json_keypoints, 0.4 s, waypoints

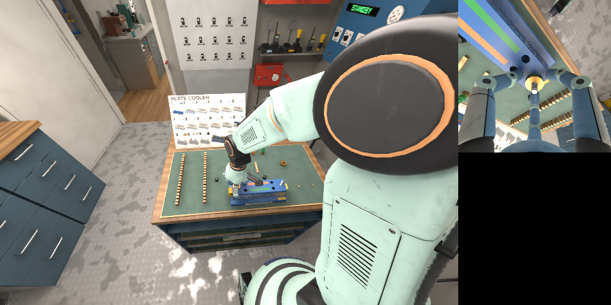R 359 148 107, 0 0 -100, -33 95 0, 43, tips 0 -30 147, 26 15 147, -25 15 147. Base. Head -5 49. Camera 46 204 680, 66 -5 -75, -8 -100 0
{"arm": {"points": [359.5, 147.8, 226.7, 369.6, 118.3, 106.5, 348.9, 178.3, 106.8], "thumb": [0.0, -29.6, 146.5], "index": [26.1, 14.8, 146.9], "middle": [-25.4, 15.1, 146.6]}, "base": [0.0, 0.0, 0.000], "head": [-0.080, 0.849]}

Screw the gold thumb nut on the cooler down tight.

{"arm": {"points": [360.2, 148.2, 226.7, 389.9, 138.9, 106.5, 329.2, 157.7, 106.8], "thumb": [0.0, -30.1, 146.5], "index": [26.2, 14.9, 146.8], "middle": [-25.5, 15.2, 146.5]}, "base": [0.0, -0.1, 0.000]}
